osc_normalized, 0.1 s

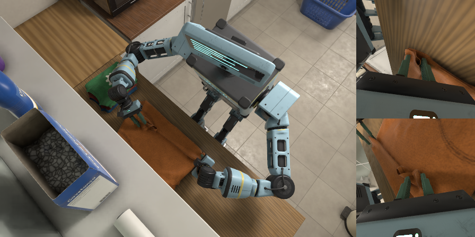R 474 -203 941, 0 70 -72, 79 -44 -43, 28. L 399 150 932, -39 -40 -83, 90 0 -43, 28. Base. Camera 696 253 2134, -29 -26 -92, -70 72 2

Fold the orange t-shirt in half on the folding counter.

[0.041, -0.022, 0.080, -0.073, -0.112, 0.141, 0.48, 0.036, 0.021, 0.069, 0.023, -0.040, -0.023, 0.47, 0.000, 0.000, 0.000]
